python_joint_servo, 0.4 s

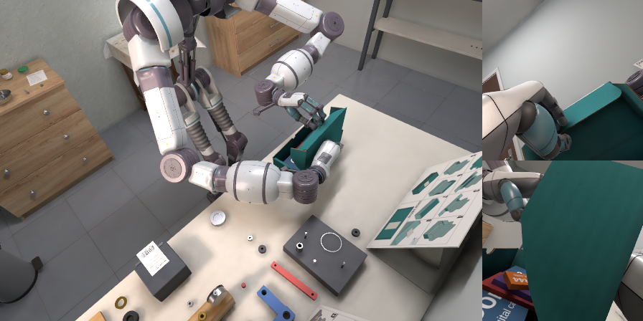R joints 52 27 -36 80 115 -66 -74, 687 -3 53, -7 67 -74, 8 74 67, 0, tips 17 56 150, 28 62 154, 6 64 154. L joints 75 37 -101 128 -46 -95 96, 603 9 157, 85 -2 -52, -52 1 -85, 17, tips 21 -39 152, 27 -78 154, 6 -75 153. Torso joints 510. Base. Camera 946 -709 907, -47 44 -77, 76 64 -10
right.servo_j([0.899, 0.472, -0.626, 1.394, 2.007, -1.155, -1.286])
right.gripper.move(0.000)
right.move_thumb(0.017, 0.056, 0.150)
right.move_index(0.028, 0.062, 0.154)
right.move_middle(0.006, 0.064, 0.154)
left.servo_j([1.301, 0.650, -1.768, 2.238, -0.808, -1.665, 1.678])
left.gripper.move(0.017)
left.move_thumb(0.021, -0.039, 0.152)
left.move_index(0.027, -0.078, 0.154)
left.move_middle(0.006, -0.075, 0.153)
torso.move(0.510)
base.move(0.000, 0.000, 0.000)

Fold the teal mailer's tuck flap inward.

right.servo_j([0.903, 0.465, -0.629, 1.371, 2.014, -1.162, -1.267])
right.move_thumb(0.024, 0.076, 0.142)
right.move_index(0.028, 0.046, 0.147)
right.move_middle(0.007, 0.055, 0.149)
left.servo_j([1.316, 0.662, -1.697, 2.360, -0.585, -1.710, 1.590])
left.gripper.move(0.028)
left.move_thumb(0.021, -0.035, 0.153)
left.move_index(0.031, -0.081, 0.155)
left.move_middle(0.005, -0.081, 0.154)
torso.move(0.512)
